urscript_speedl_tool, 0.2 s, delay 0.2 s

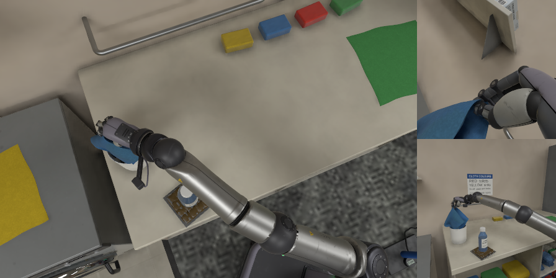R -248 710 253, -55 79 28, -69 -61 38, 0, tips 12 38 103, 19 44 105, 5 45 105, -11 38 103. Camera 1877, 1 95 32, 100 -1 0

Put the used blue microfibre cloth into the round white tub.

speedl(in_tool([-0.074, 0.016, 0.018, -0.16, -0.04, 0.03]), a=5)
rq_move(255)
set_thumb([0.000, 0.000, 0.000])
set_index([0.000, 0.000, 0.000])
set_middle([0.000, 0.000, 0.000])
set_ring([0.000, 0.000, 0.000])
